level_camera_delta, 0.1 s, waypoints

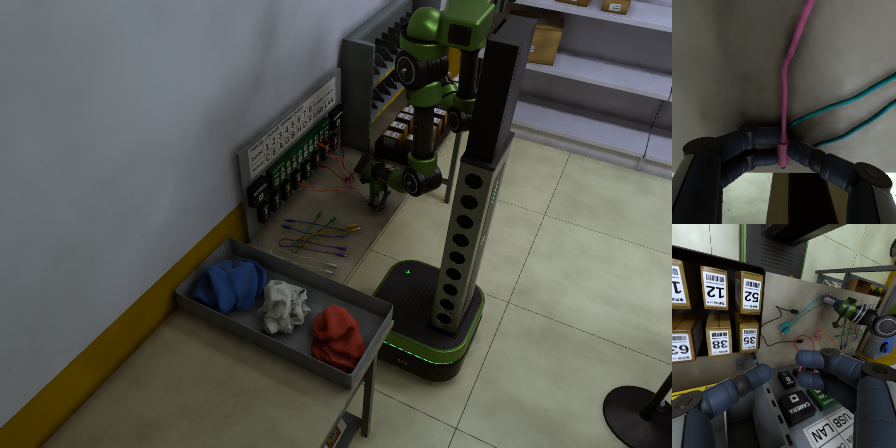R 324 1177 2112, -31 88 -36, -20 -43 -88, 22, tips 0 -20 129, 12 19 131, -12 19 131. L 196 1488 1762, 12 98 -14, 62 3 78, 5, tips 0 11 128, 12 -11 130, -12 -11 130. Base. Camera 1490, 1 67 74, 100 -1 0

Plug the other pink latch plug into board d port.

R500500499500500500501t500500500i500500500m500501501 L501495499500500501495t500489493i500509495m500509495 B500499500
